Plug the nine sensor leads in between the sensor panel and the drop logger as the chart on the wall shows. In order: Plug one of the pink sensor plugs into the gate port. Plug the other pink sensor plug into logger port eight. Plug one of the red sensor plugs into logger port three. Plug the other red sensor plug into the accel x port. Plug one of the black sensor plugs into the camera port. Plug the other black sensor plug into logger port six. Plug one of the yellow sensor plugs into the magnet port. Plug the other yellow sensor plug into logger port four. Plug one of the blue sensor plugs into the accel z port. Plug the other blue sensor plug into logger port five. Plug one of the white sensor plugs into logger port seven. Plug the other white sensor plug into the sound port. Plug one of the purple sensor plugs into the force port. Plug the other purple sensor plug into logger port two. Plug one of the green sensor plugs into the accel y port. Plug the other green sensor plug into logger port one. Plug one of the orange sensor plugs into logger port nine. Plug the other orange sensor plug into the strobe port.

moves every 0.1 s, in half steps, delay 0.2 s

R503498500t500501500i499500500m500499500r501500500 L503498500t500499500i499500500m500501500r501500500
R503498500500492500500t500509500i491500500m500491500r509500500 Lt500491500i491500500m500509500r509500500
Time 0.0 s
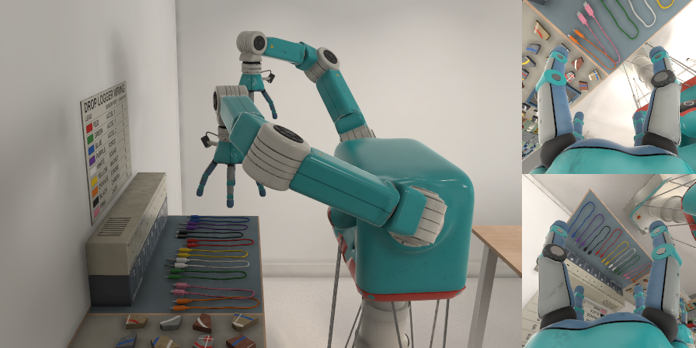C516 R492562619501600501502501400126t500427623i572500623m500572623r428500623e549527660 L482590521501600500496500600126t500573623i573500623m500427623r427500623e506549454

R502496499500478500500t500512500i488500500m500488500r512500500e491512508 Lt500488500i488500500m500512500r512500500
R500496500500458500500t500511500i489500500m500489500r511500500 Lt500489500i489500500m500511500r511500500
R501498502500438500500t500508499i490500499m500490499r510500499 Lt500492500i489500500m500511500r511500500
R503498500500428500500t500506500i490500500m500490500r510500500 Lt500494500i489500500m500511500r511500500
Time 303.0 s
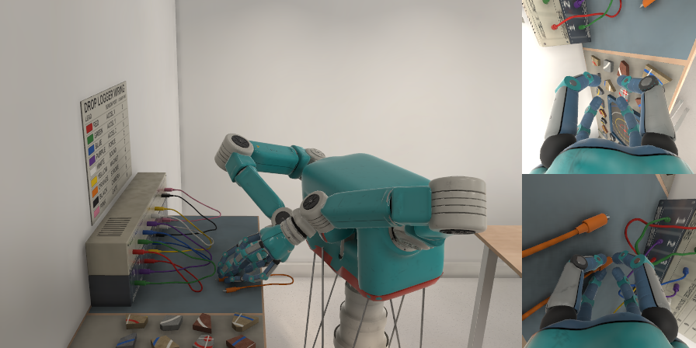C516 R478654540425564483441446560013t500486624i513500623m500513623r486500624e480587602 L491625497424564504549554568036t500524623i524500623m500476623r476500623e584569450

Rt500527478m500473473r535500466
Ri474500475r535500465
Rr535500464
hold
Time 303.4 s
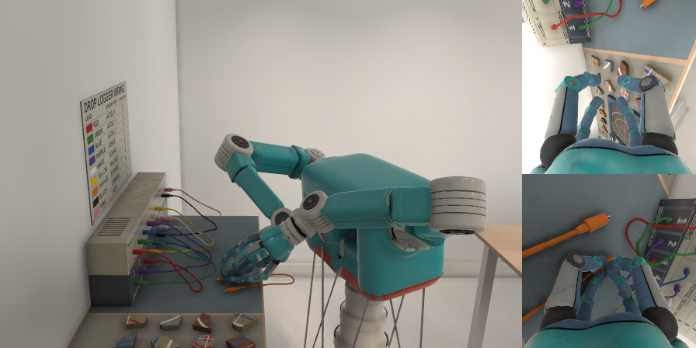C516 R477655541425564484441446560004t500488620i504500615m500505616r488500621e480587602 L491625496424564504549554568036t500524623i524500623m500476623r476500623e584569450

hold
R503492503 Lt500497499i496500499m500505498r504500499
R504478505 Lt500489495i483500493m500517492r516500493
R502462506499504498500t500523483i476500478m500475477r534500467 Lt500496499i494500498m500506498r506500498
R500456513499508496500t500518489i482500486m500481485r529500476 Lt500489495i483500492m500517492r516500492
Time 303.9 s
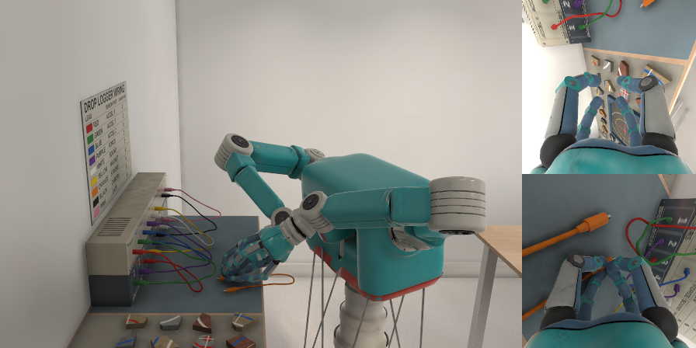C516 R478654541425565484440446559003t500488619i504500616m500505616r488500621e480587602 L491625496424564504549554568032t500523623i523500623m500478623r477500623e584569450

R495456525499518490500t500512493i488500492m500488491r522500484 L501502507500496500500t500501502i501500502m500498502r499500502
R491458536498526486500t500508496i494500496m500493496r517500489 L500508516500490500500t500493497i490500496m500509496r510500496
R490462540498528486500 L501514528500480500500t500507504i511500506m500488506r489500506e449482520
R491464542500526487500t500510495m500492495 L500522540500472500500i510500504
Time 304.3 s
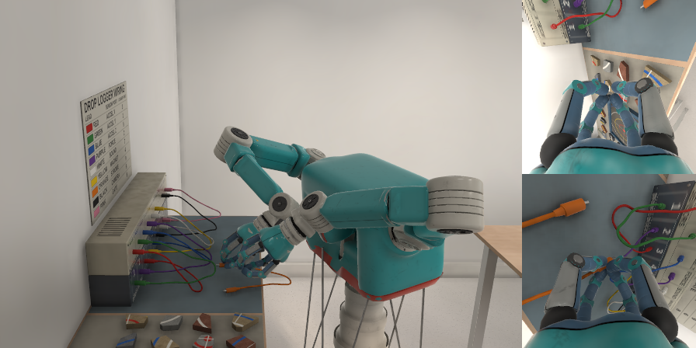C516 R477644546429570493445451567006t500487620i505500616m500506617r488500621e478581608 L491626498424564501547554570013t500515620i511500619m500489619r489500619e581568451

R492468543498524486500 L499526548500468500500m500489505
R491470545500524484500 L499528551500466500500
R488472547500526484500e493480538 L499526551498466501500
R487474550498528486500e500466540 L499526548498466501500r499500500
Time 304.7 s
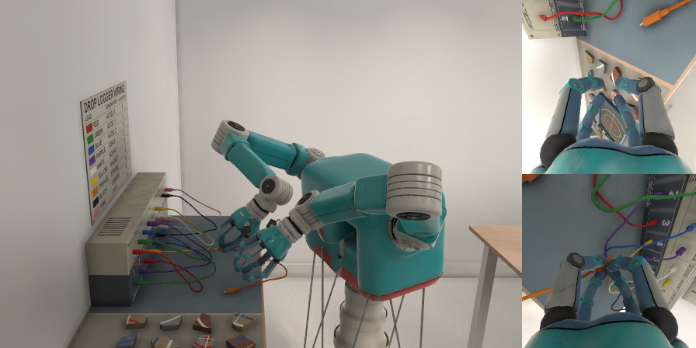C516 R475638556437577505454457577007t500486621i506500616m500506617r488500621e476578615 L490632507426565483529554579028t500521623i520500623m500480623r480500623e561564460

R489476552498528486500e499470543 L499526548501466502500
R489478549501524486500 L499526548501466502500
R492486533501516492500 L499524543500472500500
R497492515499508496500 L500516534500478500500
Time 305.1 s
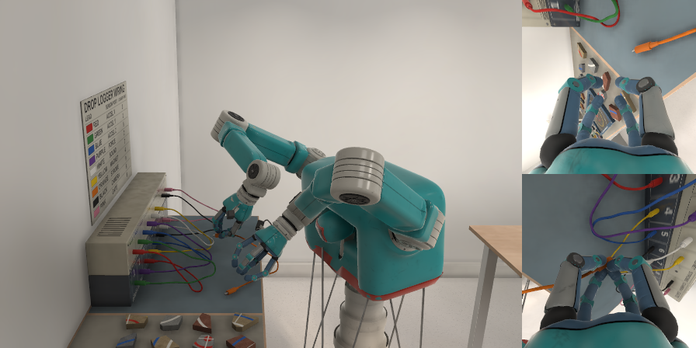C516 R472633567448584516466462586007t500486621i506500616m500506617r488500621e475572625 L490639517432564465508554584029t500521623i521500623m500479623r479500623e541564478

L503508519500486500500
hold
hold
hold
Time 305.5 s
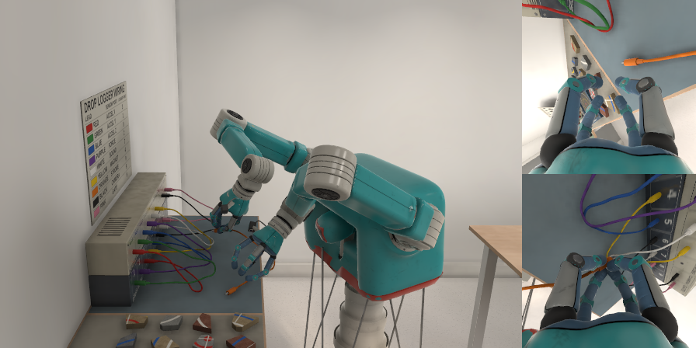C516 R471632569450585518468463587007t500486621i506500616m500506617r488500621e474572627 L490641522436564457498555584029t500521623i521500623m500479623r479500623e534566486

hold
L493506498500490500500t500504500i504500500m500496500r496500500
L486516496500478500500t500505500i505500500m500495500
L482524497500472500500r496500500e470522533
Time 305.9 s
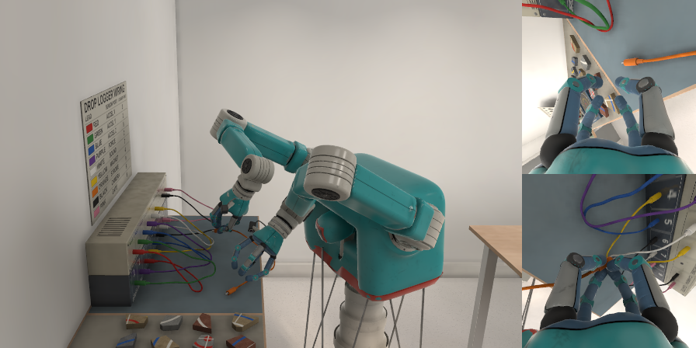C516 R472632569450585518468463587007t500486621i506500616m500506617r488500621e475572627 L489642521438564455496554584030t500522623i521500623m500479623r478500623e534567487

L480528501500474500500e470524536
L483528504500482500500
L487526506500490500500
L490524513
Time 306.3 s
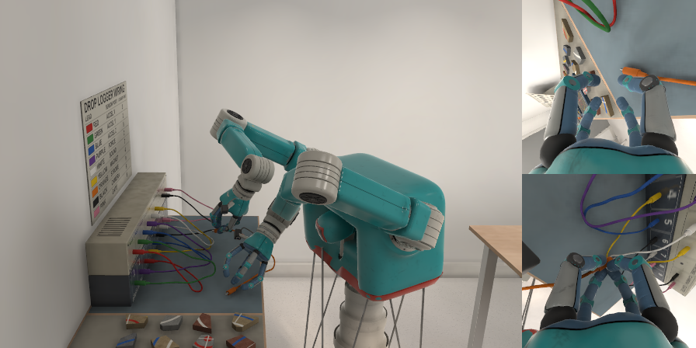C516 R472632569450585518468463587007t500486621i506500616m500506617r488500621e475572627 L485648521446564445482554582038t500526623i525500623m500475623r475500623e529570492

L491522521
L495518515
L495504510
hold
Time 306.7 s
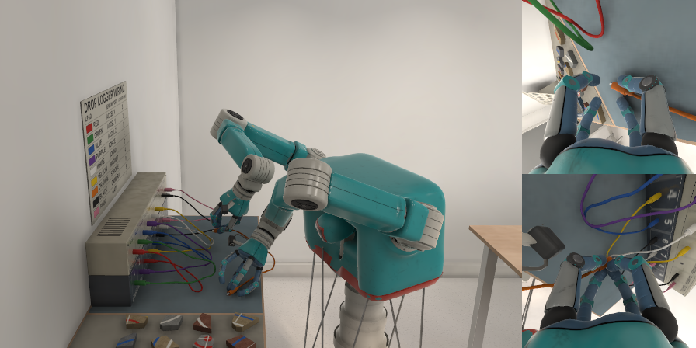C516 R471632569450585518468463587007t500486621i506500616m500506617r488500621e475572627 L483653524448564443479555581036t500524623i525500623m500474623r476500623e524576497

Lt500503501
Lt500504501r497500501
hold
Lt500505501r496500501
L503498503t500505502
L504496505t500506502r495500501
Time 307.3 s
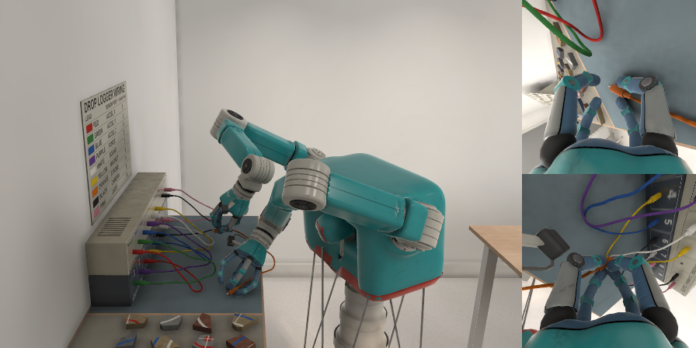C516 R472632569450585518468463587007t500486621i506500616m500506617r488500621e474572627 L482653524448564443479555581036t500523622i526500623m500474623r476500623e524576498

L505504503
L504514502t500499501i496500500m500504500r502500501
L504518502t500489501i488500500m500512500r510500501
L503518500t500490501m500512500r509500501
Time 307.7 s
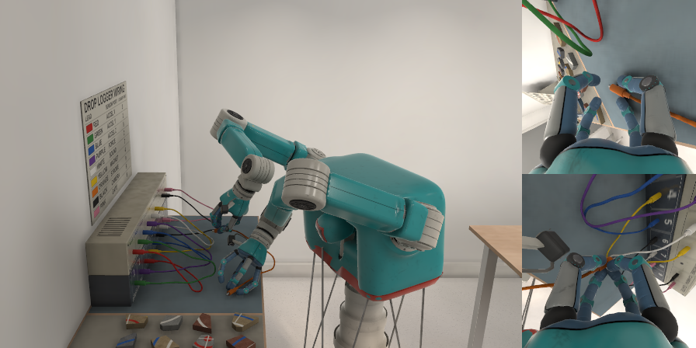C516 R472632569450585518468463587007t500486621i506500616m500506617r488500621e474572627 L483653525448564444479554581036t500524623i525500623m500474623r475500622e524576498

Lt500491501i488500500m500513500r509500501
Lt500497498i492500496m500509495r505500497
Lt500485488i476500482m500524481r524500482
Lt500474477i467500466m500533465r536500465
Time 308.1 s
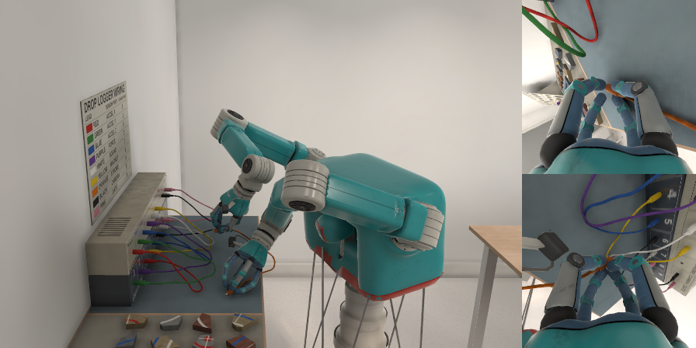C516 R472632569450585518468463587007t500486621i506500616m500506617r488500621e474572627 L483654525448564444479555581014t500514624i514500623m500487624r486500623e523577499

Lt500473476i470500469m500529469r536500464
Lt500473477i473500473m500526474
Lt500474478i473500474r535500465
Lt500474479
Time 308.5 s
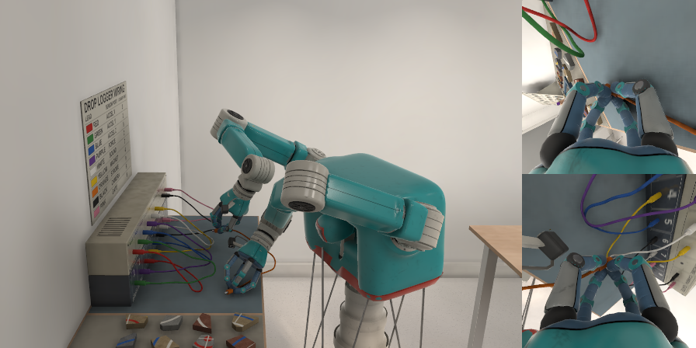C516 R472632569450585518468463587007t500486621i506500616m500506617r488500621e474572627 L483655525448564444480555581003t500512620i505500616m500496615r488500620e523577498

hold
hold
hold
R486484514 L503494500
R471468530 L503480500
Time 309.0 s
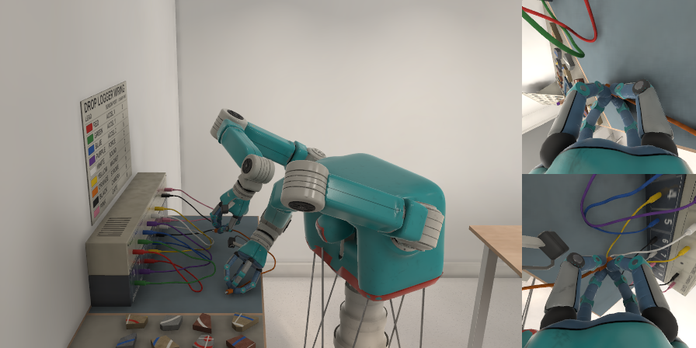C516 R472632569450585518468463587007t500486621i506500616m500506617r488500621e474572627 L483655525448564444480555581002t500511619i505500616m500496615r488500621e523577498

R461458544i492500495r517499488 L498460504500502503500
R459454548 L492446506501506502500t500480486i478500481m500521482r532500472
R461454546 L477440504502512499500t500485491i484500489m500515489r526500481
R464460538 L464436504503518497500t500491495i491500495m500508495r519500488
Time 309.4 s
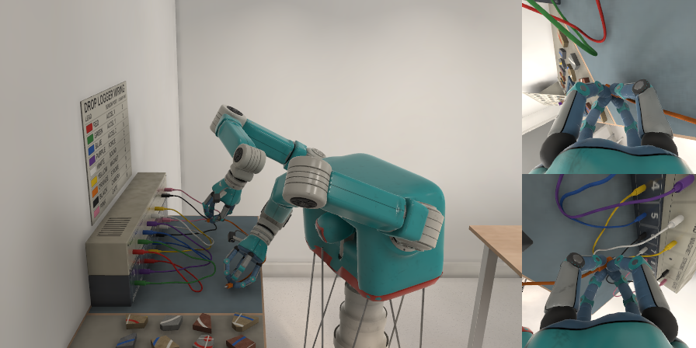C516 R465626576450585518468463587007t500486621i505500616m500506617r488500621e474570635 L482649526447564445480554582001t500510619i505500616m500496615r487500621e524575498

R478476524r517499488 L459430504503520497500t500492496i493500496m500507496r517500489
Rr517499489 L460428505503518497500t500491495i492500495
R501496502501500502500r517499489 L464434504502516499500
Rr517499489 L471448503502514499500e519478492
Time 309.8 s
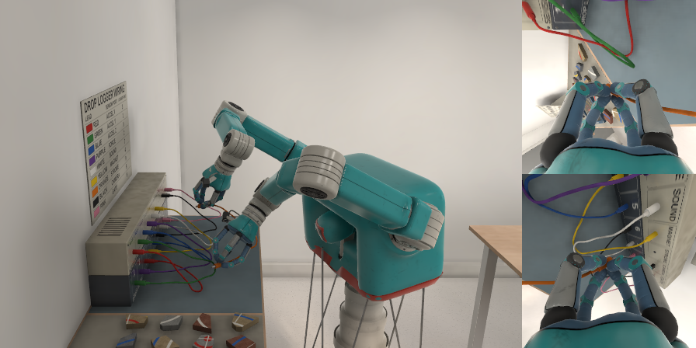C516 R458619583450585518468463587007t500486621i505500616m500506617r488500620e474568645 L473634527442567454494553585004t500512620i506500617m500495617r486500621e531566492

Rr517499489 L486470502e510486497
Rr517499489 L498488501500502500500
Rr517499489
Rr517499489
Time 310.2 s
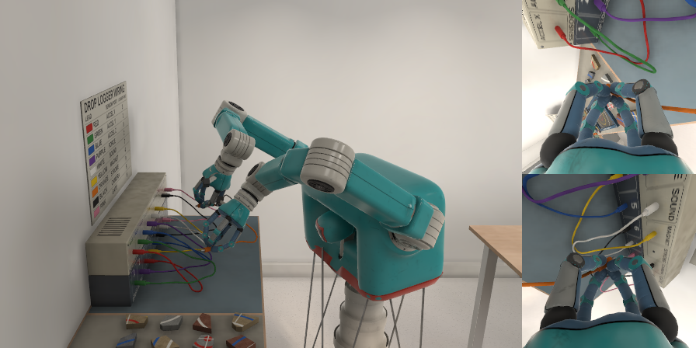C516 R458619583450585518468462587007t500486621i505500616m500506617r488500620e474568645 L469627528439568458500552585004t500512620i506500617m500495617r486500621e534563491

Rr517499489
Rr517498489
Rr517498489 B500500499
Rr517498489 B500500493
Rr517498489 B500500481
Rr517498489 L501496502 B500500467
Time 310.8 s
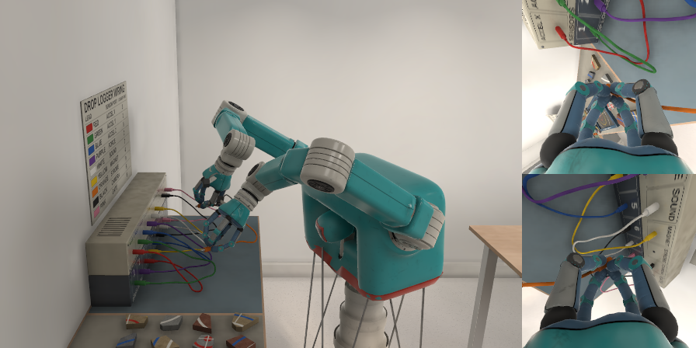C516 R458619583450585518468462587007t500486621i505500616m500506617r488500620e474568645 L469627528439568459500552585004t500512620i506500617m500495617r486500621e533563491

Rr517498489 L501496504 B500499455
R501498502r517498489 B500497445
R500500503r517498489 B500495437
Rr517498489 B500493433
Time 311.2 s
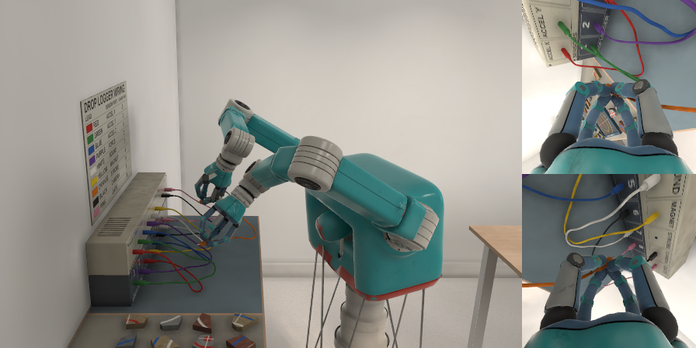C516 R459619595452585524478462590007t500486621i505500616m500506617r488500620e483568657 L464627539435568466509552585004t500512620i506500617m500495617r486500621e521563497

Rr517498489 L501498502500502500500 B500491431
Rr517498489 B500488431
Rr517498489 L498498501 B500486433
R501496502r517498489 B500483439
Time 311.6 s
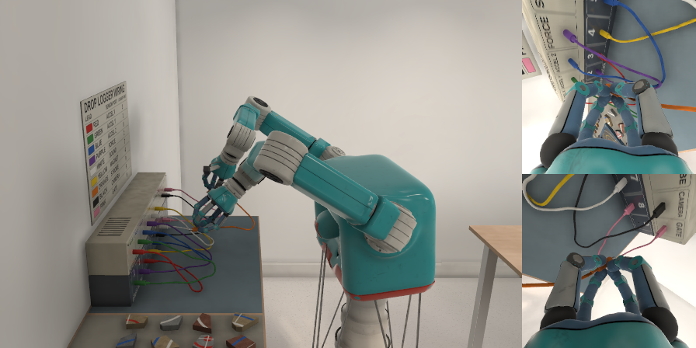C516 R463619616457585532495462593007t500486621i505500616m500506617r488500620e496568671 L457627560430568478525552582004t500512620i506500617m500495617r486500621e508563506

Rr517498489 B499480448
R500498500r517498489 L502498499 B499477456
Rr517498489 B500476461
Rr517498489 B500474473
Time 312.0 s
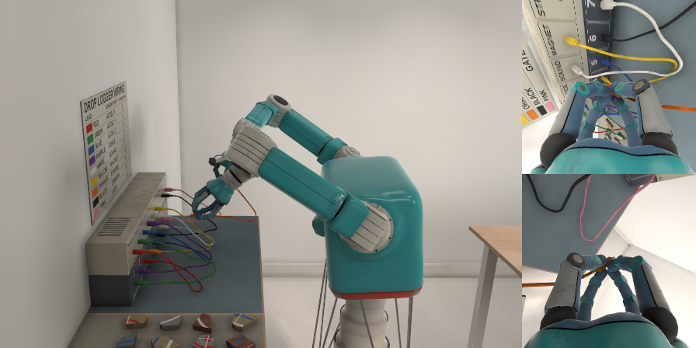C516 R470619636464585539513463592007t500486621i505500616m500506617r488500620e513568683 L453627583427568492540552575004t500512620i506500617m500495617r486500621e493564519

R499498498r517498489 L500498497 B500473487
Rr517498489
Rr517498489
R503498500r517498489
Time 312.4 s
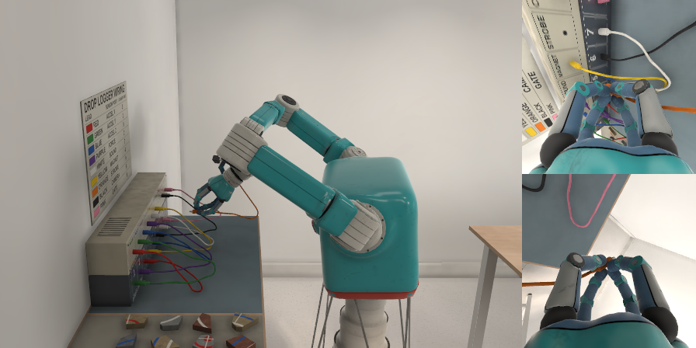C516 R474619642467585542519462591007t500486621i505500616m500506617r488500620e521568687 L454627590427568497546552572004t500512620i506500617m500495617r486500621e489564524

Rr517498489 L502498499500498500500
Rr517498489
Rr517498489
Rr517498489
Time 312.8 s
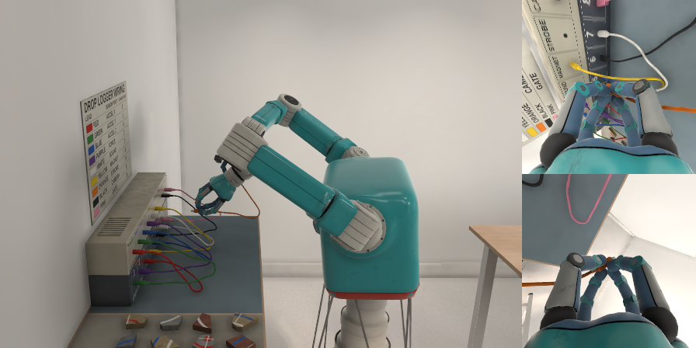C516 R476619643468585542520462590007t500486621i505500616m500506617r488500620e523568687 L455627591427568498546552572004t500512620i506500617m500495617r486500621e489563525

Rr517498489
Rr517498489
Rr517498489 B500500500
R494496500497496503500r517498489
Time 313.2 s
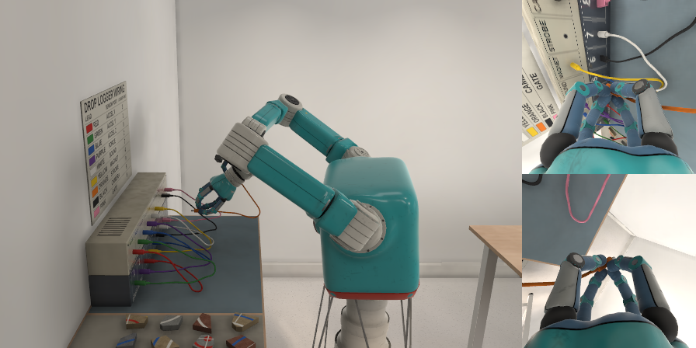C516 R476619644468585542520462590007t500486621i505500616m500506617r488500620e523568687 L455627591427568498546552572004t500512620i506500617m500495617r486500621e489564525

R490494506492490509500r517498489
R466502503488480513500r517498489 L498498494500498500500
R454502502485474516500r517498489 L496500493
R460496505483474517500r517498489
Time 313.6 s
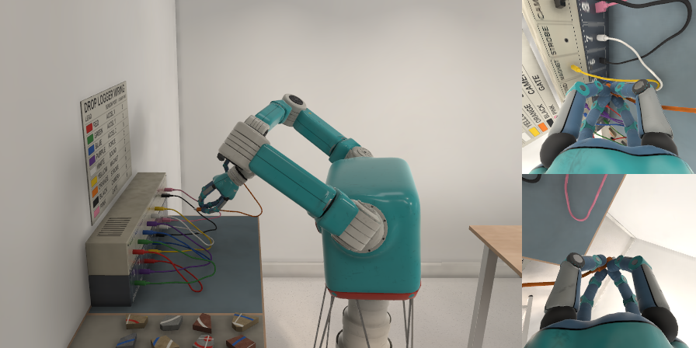C516 R476619645464585539519466592007t500486621i505500616m500506617r488500620e525569689 L456626593426568499547552571004t500512620i506500617m500495617r486500621e489563526

R461500510481476518500t501512494m500491494r518498489 L505494503
R458504512481476518500t501511494r517498489 L501498504500502500500
R459504514483476517500r517497489 L501498504
R462502511483476517500r517497488
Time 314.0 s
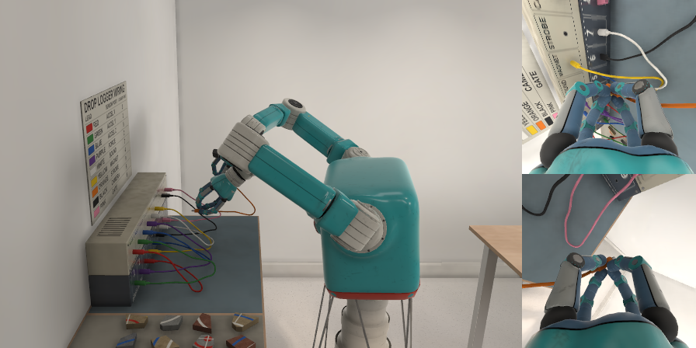C516 R464620644448583519503479598007t500486621i505500616m500506617r488500620e527574698 L455627591427568497545552572004t500512620i506500617m500495617r486500621e489563525

R462504508483476517500r517497489
R460508508485476516500r517497489 L500498500
R461508507483476517500r517497489
R464510507484476519500r517497489 L502498499
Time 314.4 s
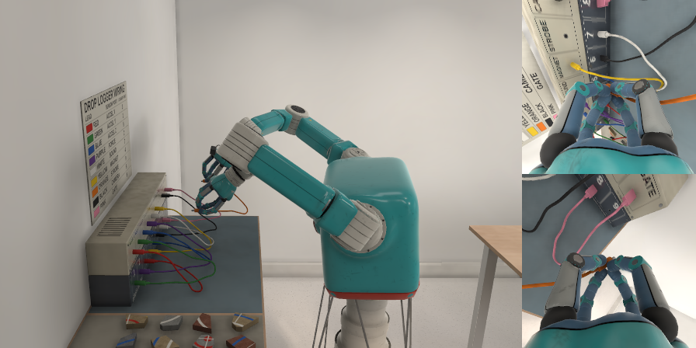C516 R453622646435576495484493599007t500486621i505500616m500506617r488500620e532583708 L455627591427568498546552572004t500512620i506500617m500495617r486500621e489563525

R467512507483476517500r517497489
R467514507481474518500r517497489e517532523
R468518506481474518500r517497489
R473524505483476517500r517497489
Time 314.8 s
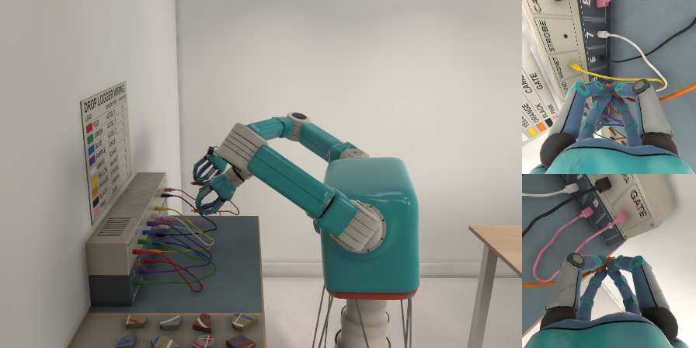C516 R445624647430567476469502595007t500486621i505500616m500506617r488500620e534589712 L455627591427568498546552572004t500512620i506500617m500495617r486500621e489564525

R474528504486480514500r517497489
R479534497491486511500r517497489
R487542488r517497489
R491550477r517497489
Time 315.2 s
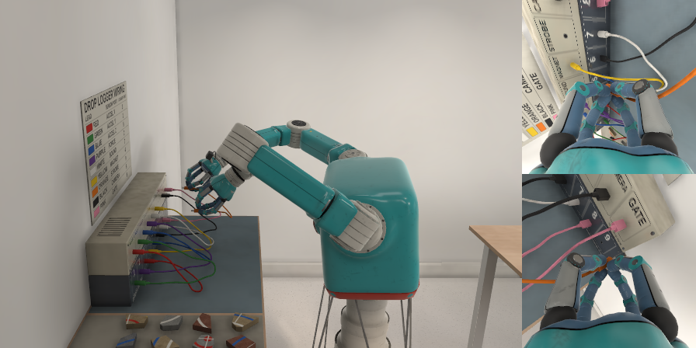C516 R438631648428552454451509587007t500486621i505500616m500506617r488500620e535599714 L455627591427568498546552572004t500512620i506500617m500495617r486500621e489564525

R493554464r517497489
R491546465r517497489
R488532473r517497489
R486520480t500514493i490500495m500489494r519500489
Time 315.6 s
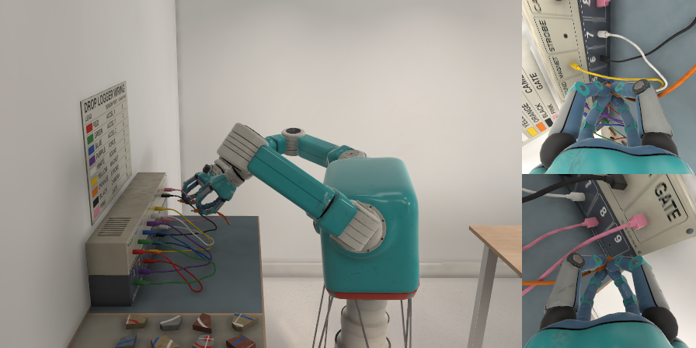C516 R435642641429551452449509586007t500486621i505500616m500506617r488500620e530606711 L455627591427568498546552572004t500512620i506500617m500495617r486500621e489564525

R489514483
R492508488
hold
Rt500515492i489500493m500488492r520500488
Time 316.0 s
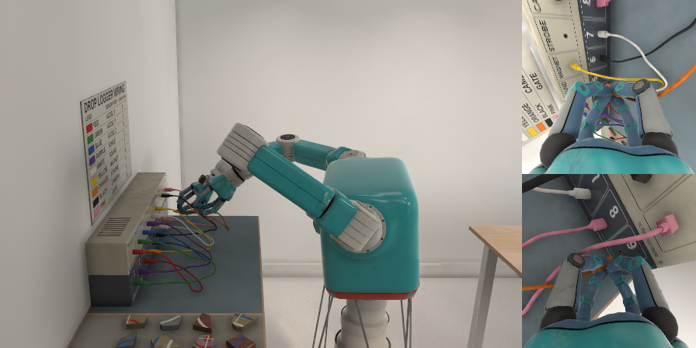C516 R433647638428551452449509586006t500486621i505500617m500506618r488500621e527609709 L455627591427568498546552572004t500512620i506500617m500495617r486500621e489564525

R501496502
hold
hold
R493496498
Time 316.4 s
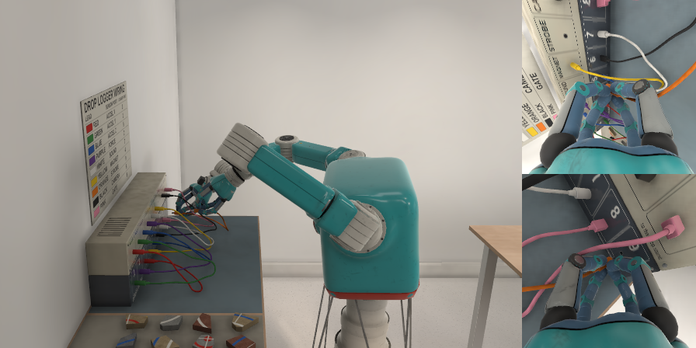C516 R432647637428551452449509586006t500487622i505500617m500506618r487500621e526609708 L455627591427568498546552572004t500512620i506500617m500495617r486500621e489564525

R482496497
R479496497500500503500
R479496497e486496486
R482496497
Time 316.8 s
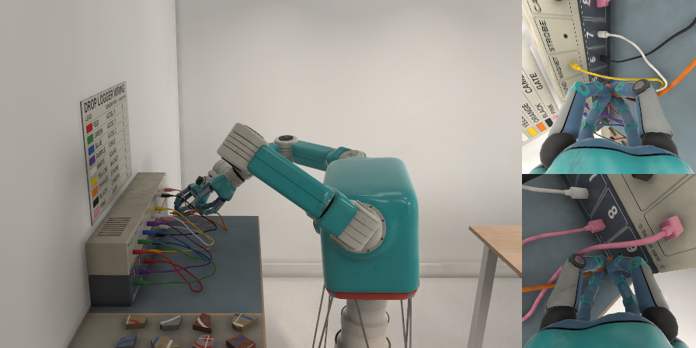C516 R430647637428551452449509586005t500487622i505500617m500506618r487500621e525609707 L455627591427568498546552572004t500512620i506500617m500495617r486500621e489564525

R486496499
Rt500516491i487500491m500485490r524500485
R494496500t500519488i482500487m500481486r528500480
Rt500522485i479500483m500477482r531500476
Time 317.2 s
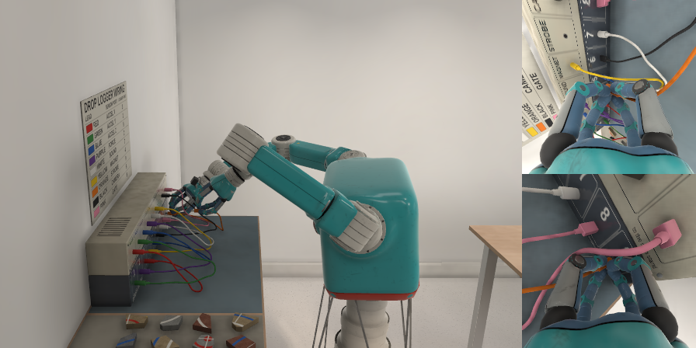C516 R426647637428550452449508586005t500487622i505500617m500506618r487500621e522608705 L455627591427568498546552572004t500512620i506500617m500495617r486500621e489564525

Rt500525482i476500479m500474478r535500471
Rt500527479i473500474m500471473r538500465
Rt500529476i471500470m500469469r540500460
Rm500469468
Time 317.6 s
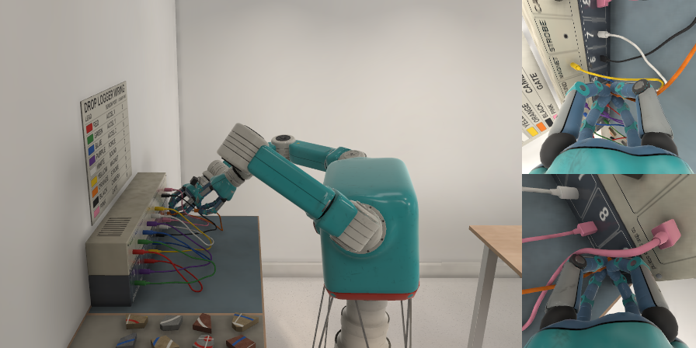C516 R426647637428550452449509586003t500489621i504500617m500505618r487500622e522608704 L455627591427568498546552572004t500512620i506500617m500495617r486500621e489564525

Ri471500470
R497496503500500497500
R496496501500498497500
R491498502
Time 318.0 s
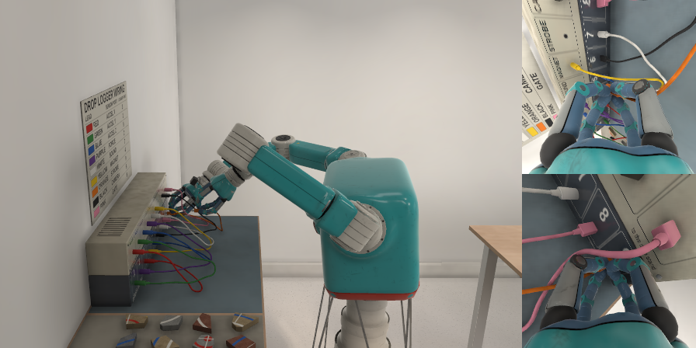C516 R426647636428550452449509586002t500490620i504500617m500505617r487500622e522608704 L455627591427568498546552572004t500512620i506500617m500495617r486500621e489564525

R487498503500500500500
R481498503
R477500501
R480500501
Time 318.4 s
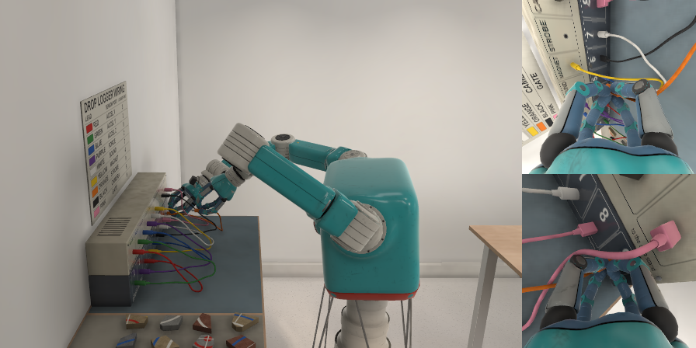C516 R425647636430552451448510585002t500490620i504500617m500505617r487500622e521607704 L455627591426568498546552572004t500512620i506500617m500495617r486500621e489564525

hold
R486500502
hold
hold
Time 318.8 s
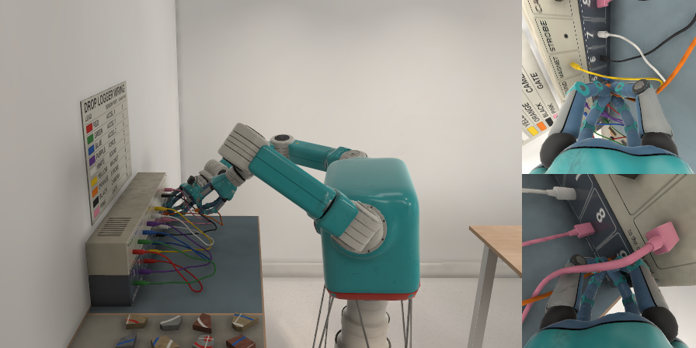C516 R424647636430552451447510585002t500490620i504500617m500505617r487500621e521608703 L455627591426568498546552572004t500512620i506500617m500495617r486500621e489564525

hold
R493498501t500515490i483500487m500482486r525500483 L480482514
R500498500t500499500i499500500m500499500r501500500 L461468531
R502498499t500498500i501500500m500501500r499500500 L450472543
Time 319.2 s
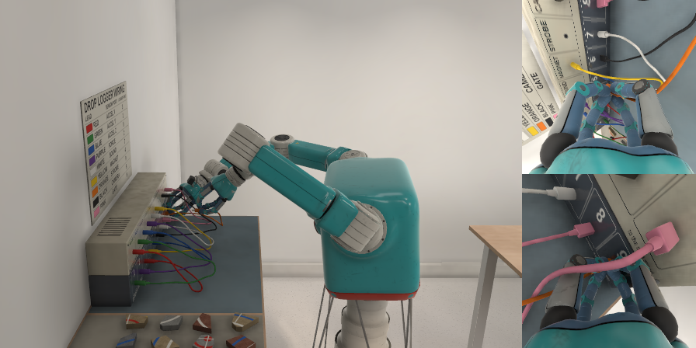C516 R424647636430552451447510585002t500490620i504500617m500505617r487500621e521608703 L455627591426568498546552572004t500512620i506500617m500495617r486500621e489564525

Rt500498500i502500500m500502500r498500500 L444482548
Rt500497500i503500499m500502499r498500499 L439494546500498500500t500489493i489500492m500510493r520500487
R504498499t500492501i509500502m500508501r494500500 L441504542t500485491i485500489m500514490r525500483
R514490507t500489502i512500504m500511503r492500501 L451510523t500483488i481500484m500518485r528500478
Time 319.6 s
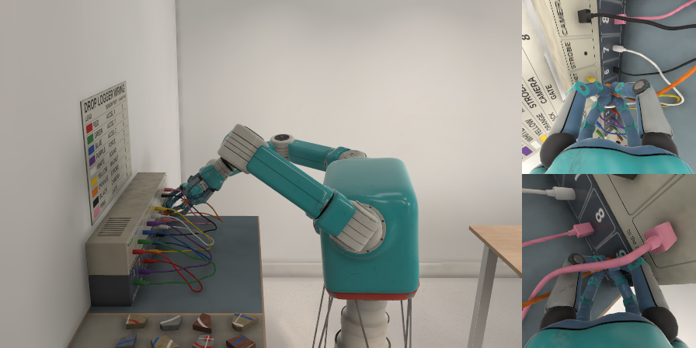C516 R424647636429551451448509585008t500487621i506500618m500508619r484500622e521607703 L444622600427568498546552572004t500512620i506500617m500495617r486500621e489566532

R527478516t500488502i513500504m500512504r491500501 L463512505t500480485i478500480m500521481r532500473
R536470530t500494501i510500503m500509503r495500501 L473510499t500481486i479500482m500520483r531500474
R540470544t500499501i507500502m500506502r499500500e541472536 L482510500t500487492i485500490m500513491r525500483
R543474560 L492506499t500492496i492500496m500506496r518500489
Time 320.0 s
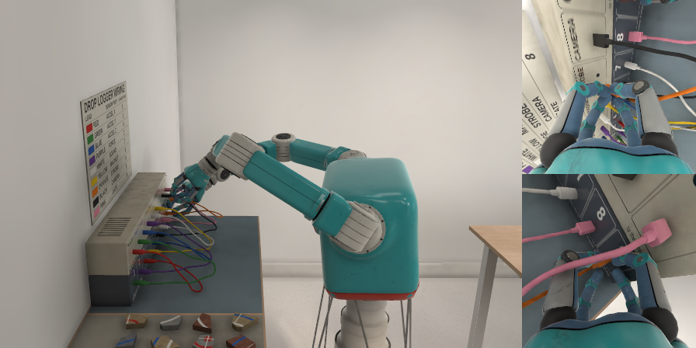C516 R428644639429551451448509585030t500476622i518500621m500519622r476500623e526605708 L432624606427568497545552572001t500510619i506500616m500496616r486500621e487573539

R542474572m500502501r501500500 L499500498i492500495
R536480564 Lt500491495m500507495
R526486549m500501500
R514492525m500501500
